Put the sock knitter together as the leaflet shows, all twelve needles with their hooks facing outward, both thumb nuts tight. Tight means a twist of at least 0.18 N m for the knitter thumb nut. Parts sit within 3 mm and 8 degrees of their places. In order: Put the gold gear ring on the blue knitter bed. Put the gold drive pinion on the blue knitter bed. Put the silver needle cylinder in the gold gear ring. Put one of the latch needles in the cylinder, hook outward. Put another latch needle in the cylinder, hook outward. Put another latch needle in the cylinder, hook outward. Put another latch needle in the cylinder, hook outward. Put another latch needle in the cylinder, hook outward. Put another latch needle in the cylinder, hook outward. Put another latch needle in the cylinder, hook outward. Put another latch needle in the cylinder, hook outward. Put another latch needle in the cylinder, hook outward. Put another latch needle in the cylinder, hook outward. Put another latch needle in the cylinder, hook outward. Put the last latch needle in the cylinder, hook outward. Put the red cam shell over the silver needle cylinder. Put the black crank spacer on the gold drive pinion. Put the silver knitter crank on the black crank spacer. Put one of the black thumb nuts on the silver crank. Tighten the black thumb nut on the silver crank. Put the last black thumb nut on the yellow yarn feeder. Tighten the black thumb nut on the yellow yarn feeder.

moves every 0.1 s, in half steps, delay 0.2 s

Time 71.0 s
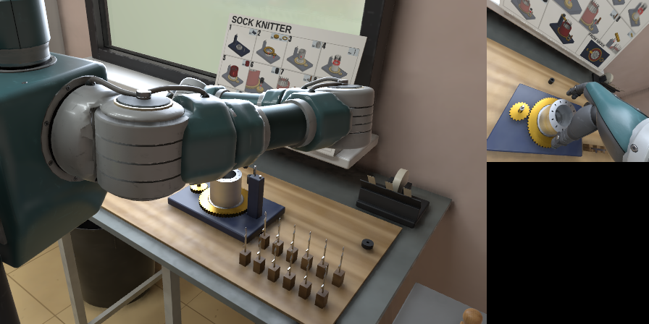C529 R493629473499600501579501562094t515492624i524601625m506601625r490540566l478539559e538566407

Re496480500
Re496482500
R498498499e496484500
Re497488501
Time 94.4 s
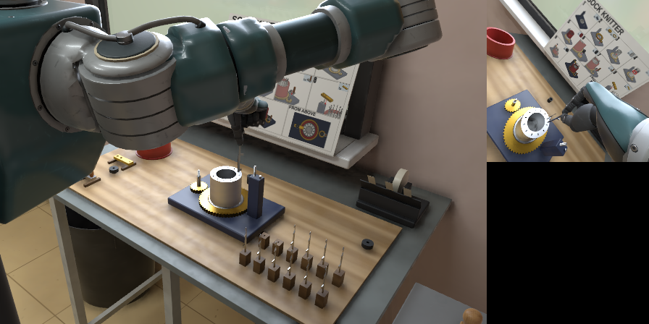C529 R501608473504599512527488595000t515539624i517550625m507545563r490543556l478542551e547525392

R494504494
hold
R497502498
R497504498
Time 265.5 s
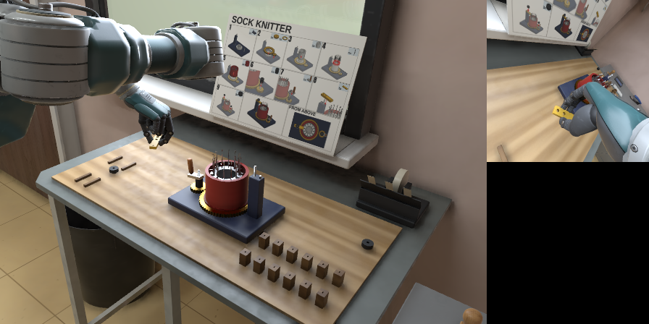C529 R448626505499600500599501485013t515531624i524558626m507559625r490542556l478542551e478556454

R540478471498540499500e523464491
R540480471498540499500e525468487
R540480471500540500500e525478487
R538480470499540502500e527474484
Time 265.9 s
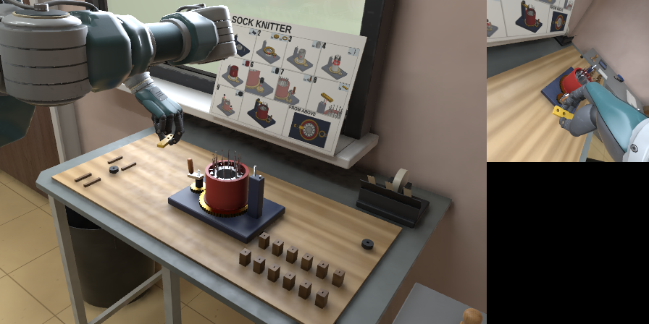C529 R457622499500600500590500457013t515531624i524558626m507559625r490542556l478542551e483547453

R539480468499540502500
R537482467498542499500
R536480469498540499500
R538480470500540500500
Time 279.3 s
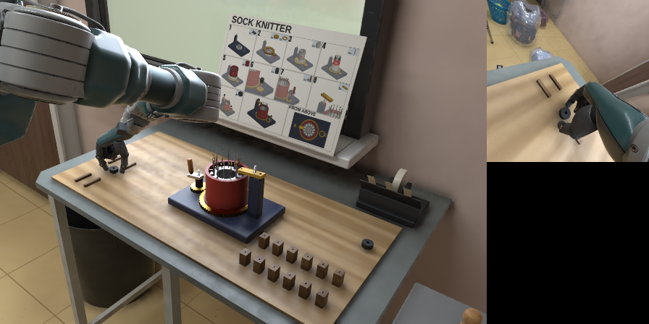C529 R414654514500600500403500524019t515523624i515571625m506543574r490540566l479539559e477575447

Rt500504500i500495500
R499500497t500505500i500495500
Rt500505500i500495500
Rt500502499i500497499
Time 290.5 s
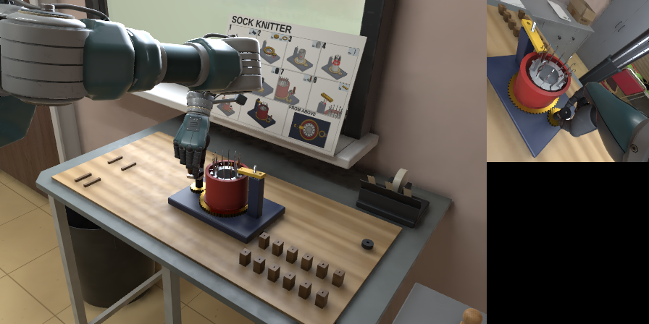C529 R475638487500600501480501402013t516528625i515566626m506545570r490542562l479541557e496558441

Rt486503500i513497500
Rt484507500i514493500
Rt490509500i509492500
Rt500511499i501490498
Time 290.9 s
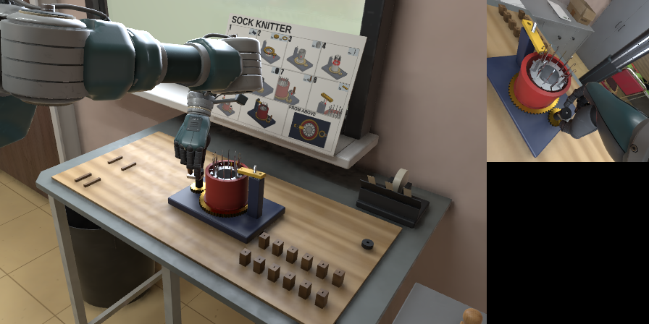C529 R476638487500600501479501402016t509526625i522568626m506545570r490542562l479541557e496558441

Rt509513499i495487497
Rt511514498i492486496
Rt512508499i493490497
hold
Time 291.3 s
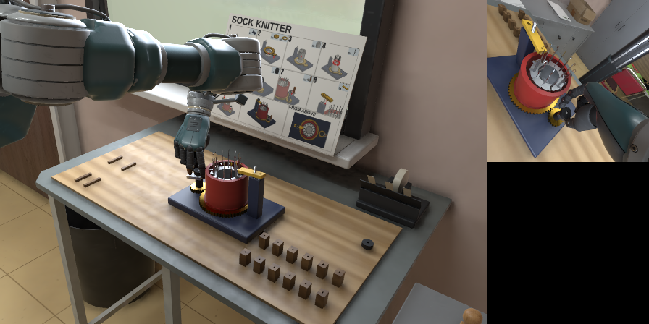C529 R476638487500600501479501402001t501535624i530559625m506545570r490542562l479541557e496558441

Rt513509498i494490496
Rt512510497
Rt512512496i494489495
Rt512513495i494488495
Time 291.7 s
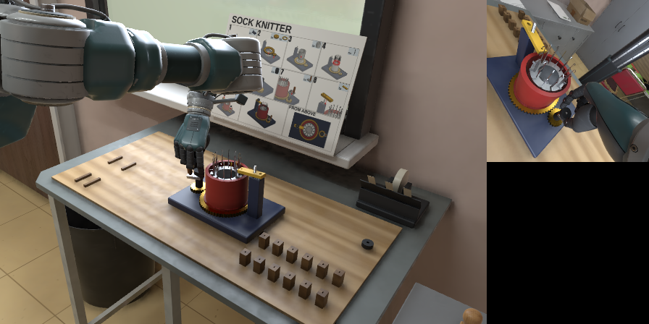C529 R476638487500600501479501402005t505533625i526560626m506545570r490542562l479541557e496558441

Ri494487495
Rt510514495
hold
Rt502499500i498502500
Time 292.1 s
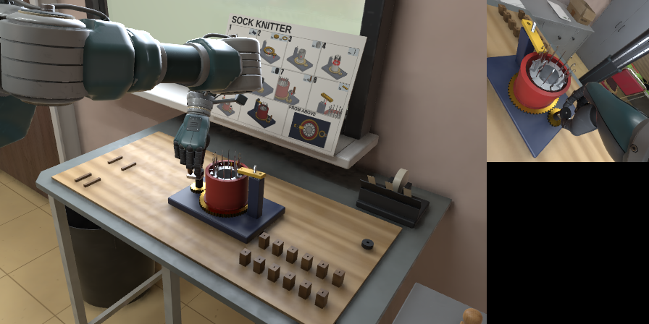C529 R476639487500600501479501402009t513530625i518564626m506545570r490542562l479541557e496558441

Rt501496500i499505500
Rt499495500
Rt495497500i505502500
Rt488501500i511498500
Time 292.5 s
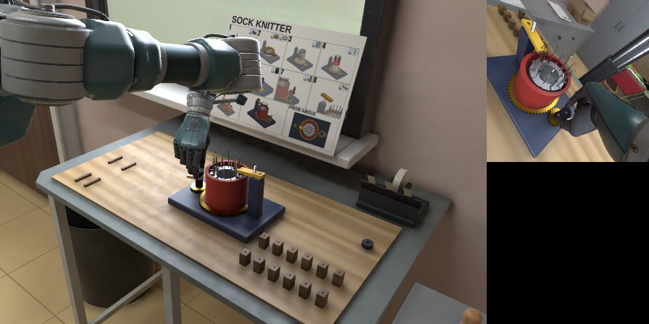C529 R476639487500600501479501402012t516528625i515566626m506545570r490542562l479541557e496558441

Rt484506500i514494500
Rt487508499i511492499
Rt496510499i504492499
Rt506512499i497489498
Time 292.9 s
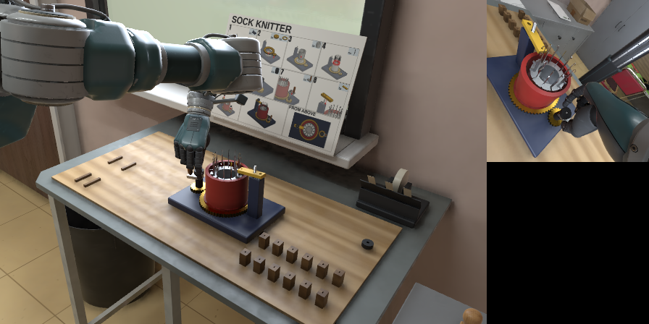C529 R476638487500600501479501402013t506527625i525566626m506545570r490542562l479541557e496558441

Rt511514498i493487496
Rt512508499i494490497
hold
Rt512508498i495490496
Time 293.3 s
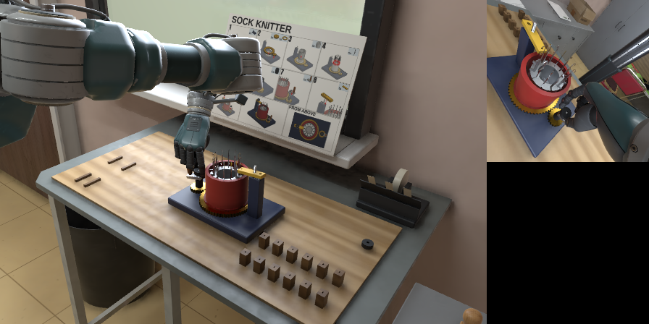C529 R476638487500600501479501402001t502536624i529558625m506545570r490542562l479541557e496558441

Rt512509498i494490496
Rt512510497i493490495
Rt513511496i493489495
Rt513512496i494488495
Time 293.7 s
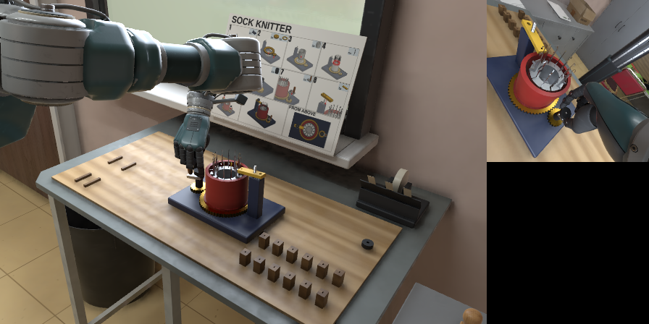C529 R476638487500600501479501402004t505534624i526560626m506545570r490542562l479541557e496558441

Ri495487495
Rt510515495
Rt504500499i498501500
Rt502497499i499503500
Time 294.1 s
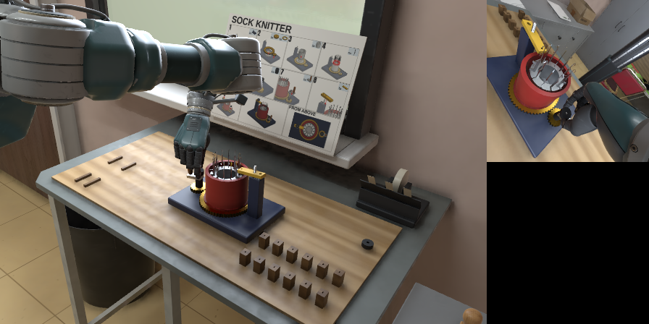C529 R476638487500600501479501402009t513530625i517563625m506545570r490542562l479541557e496558441

Rt501496500i499504500
Rt497497500i502503500
Rt490499500i509500500
Rt485504500i514496500
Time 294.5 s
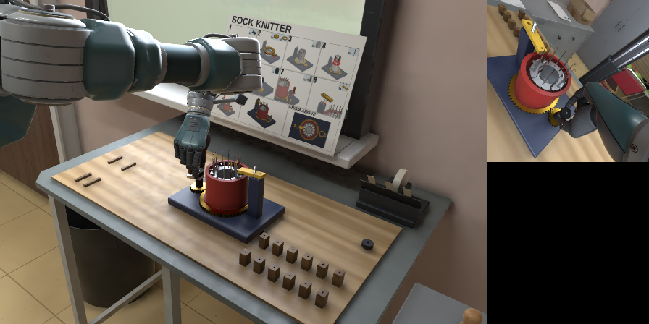C529 R476638487500600501479501402013t517527624i515567625m506545570r490542562l479541557e496558441

Rt485507500i514493500
Rt492509500i507492500
Rt502511499i499490498
Rt510514498i494487496
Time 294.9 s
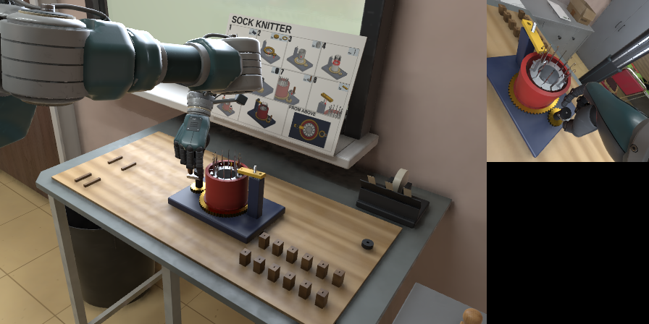C529 R476638487500600501479501402011t503529624i528564626m506545570r490542562l479541557e496558441

Rt511513498i493486496
Rt512508499i494490497
Ri494490496
Rt512508498i493490495
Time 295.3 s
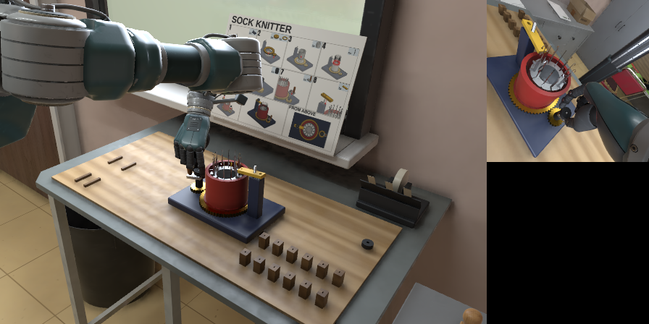C529 R476638487500600501479501402001t502536624i529559625m506545570r490542562l479541557e496558441

Rt513509497i493490495
Rt513511496i493489495
Rt513512496i494488495
Rt512514495i495487495
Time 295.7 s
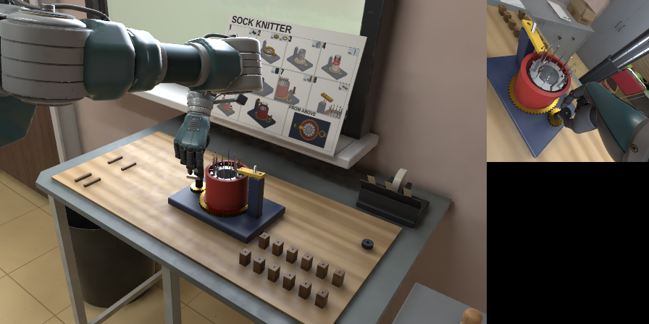C529 R476638487500600501479501402005t505533624i525561626m506545570r490542562l479541557e496558441

Rt511515495
Ri499485496
Rt504498500i499501500
Rt502496500i499504500
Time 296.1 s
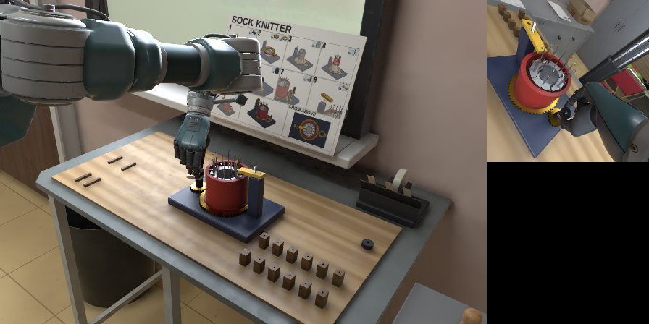C529 R475639487500600501480501402010t513529624i516564625m506545570r490542562l479541557e496558441

Rt499496500i501504500
Rt493498500i506501500
Rt487502500i512497500
Rt484506500i514493500
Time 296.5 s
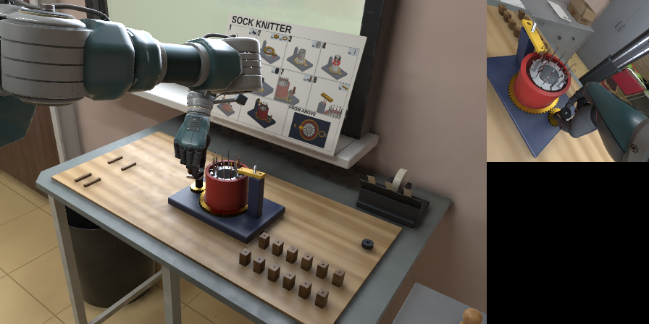C529 R476638487500600501479501402015t517526624i515568626m506545570r490542562l479541557e496558441

Rt489508499i510492499
Rt498510499i502491498
Rt507513499i496488497
Rt511514498i493487496
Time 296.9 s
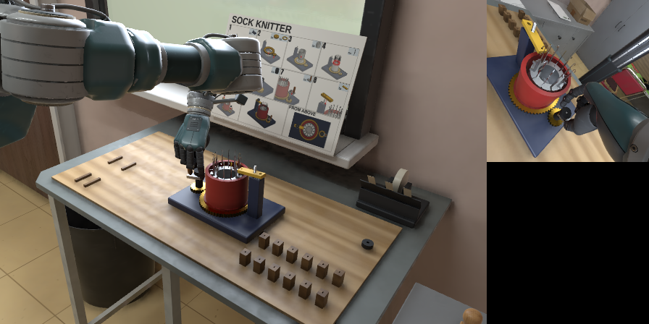C529 R476638487500600501479501402008t501530624i530562626m506545570r490542562l479541557e496558441

Rt512508499i494490497
Rt512508499
Rt512508498i494490496
Rt512509498i494490496
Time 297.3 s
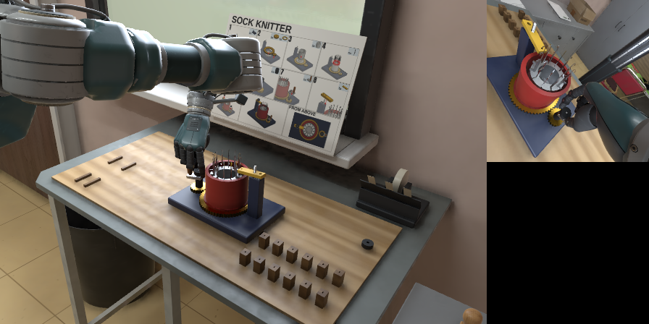C529 R476638487500600501479501402001t503536624i528558625m506545570r490542562l479541557e496558441

Rt512510496i493490495
Rt512512496
Rt512513495i495488495
Ri496487496
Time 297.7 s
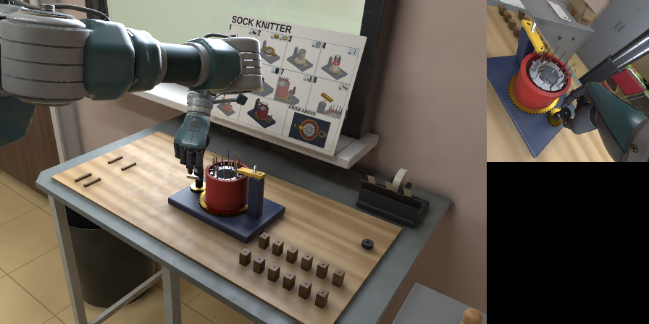C529 R476638487500600501479501402006t507532625i524561626m506545570r490542562l479541557e496558441

Rt509515495
Rt503499500i497501500
Rt502496500i499504500
Rt501495500i499504500
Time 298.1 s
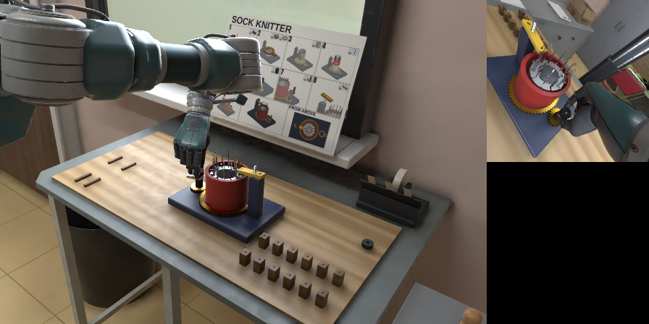C529 R476638487500600501479501402009t515530624i516564626m506545570r490542562l479541557e496558441

Rt496497500i503503500
Rt489500500i510500500
Rt484505500i514495500
Rt486507500i513493500
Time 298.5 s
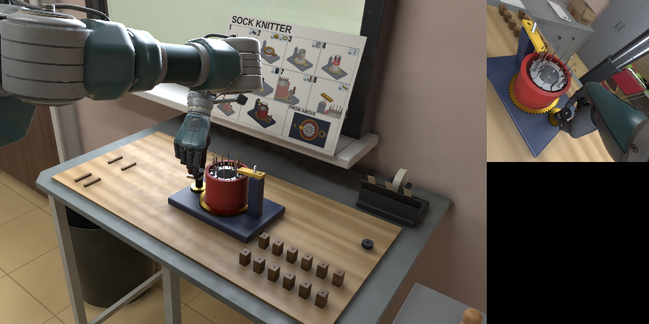C529 R476638487500600501479501402016t516526624i516568626m506545570r490542562l479541557e496558441

Rt494509499i505491499
Rt504512499i498489498
Rt510514498i493486496
Rt512509500i494489497
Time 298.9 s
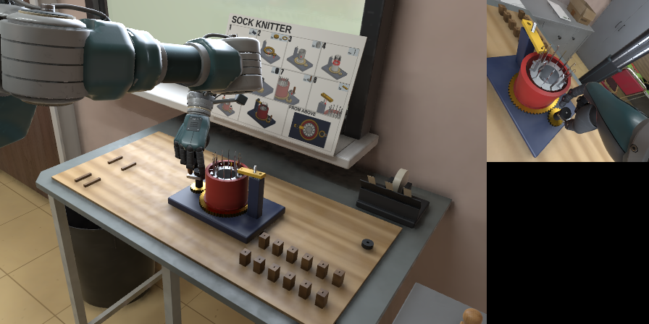C529 R476638487500600501479501402007t500532625i531561626m506545570r490542562l479541557e496558441

Rt511508499
Rt512508498i494490496
Rt512509497i493490495
Rt513510497i493490495
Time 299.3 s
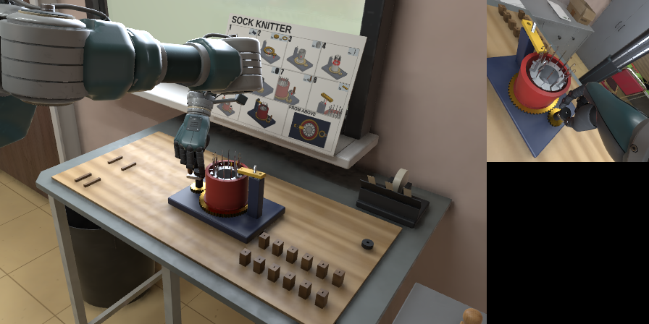C529 R476638487500600501479501402002t504535625i528558626m506545570r490542562l479541557e496558441

Rt513511496i494489495
Rt512512496i494488495
Rt512514495
hold
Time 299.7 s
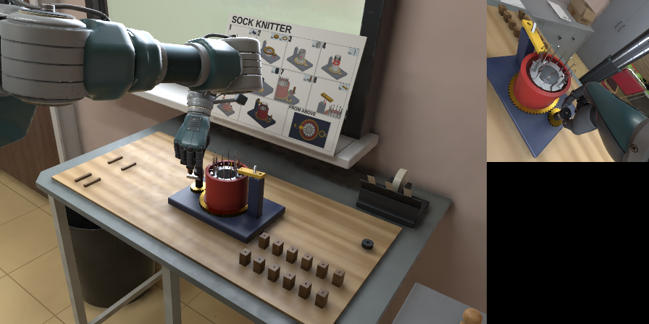C529 R476638487500600501479501402007t508532625i523562626m506545570r490542562l479541557e496558441

Rt504500500i497500500
Rt503497500i498503500
Rt502496500i498504500
Rt499497499i501503499
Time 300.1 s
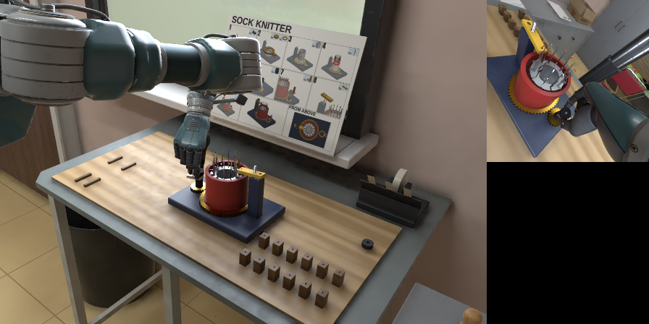C529 R476639487500600501479501402010t515529625i516564626m506545570r490542562l479541557e496558441

Rt492499500i508501500
Rt485503500i513497500
Rt484507500i514493500
Rt491508500i509492500
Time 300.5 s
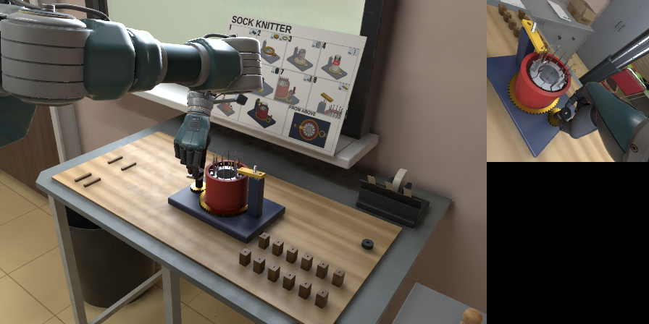C529 R476638487500600501479501402016t514526624i517568625m506545570r490542562l479541557e496558441

Rt501511499i501490498
Rt508513499i494487497
Rt511514498i493486496
Rt512509499i494490497
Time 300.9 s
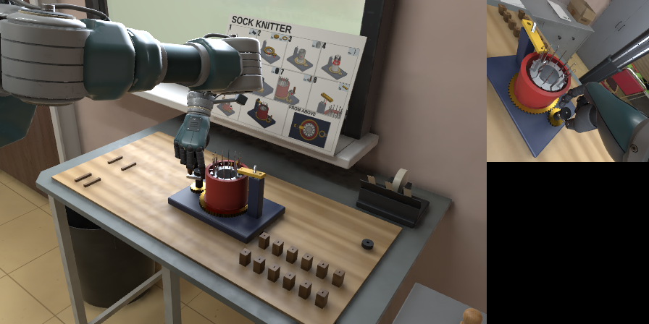C529 R476638487500600501479501402004t501534624i531560625m506545570r490542562l479541557e496558441

Ri494490496
Rt512509498i493490496
Rt513509497i493490495
Rt513510496i493489495
